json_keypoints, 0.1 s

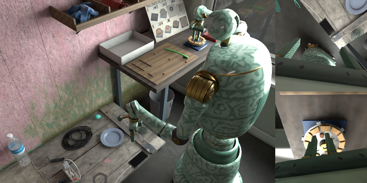R 472 -538 894, -1 0 -100, 100 8 -1, 23. L 422 292 630, 0 0 -100, 47 -88 0, 110. Base. Camera -139 991 1746, 46 -60 -66, -80 -61 0
{"right": {"points": [472.6, -538.0, 1013.6, 450.6, -539.7, 893.7, 493.1, -536.3, 893.5]}, "left": {"points": [422.0, 291.6, 750.3, 452.2, 234.3, 630.2, 391.2, 349.1, 630.4]}, "base": [0.0, 0.0, 0.000]}

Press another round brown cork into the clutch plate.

{"right": {"points": [464.8, -499.3, 1029.0, 440.8, -497.6, 909.2, 487.2, -500.8, 908.9]}, "left": {"points": [421.9, 291.9, 750.2, 452.2, 234.5, 630.2, 391.2, 349.3, 630.3]}}
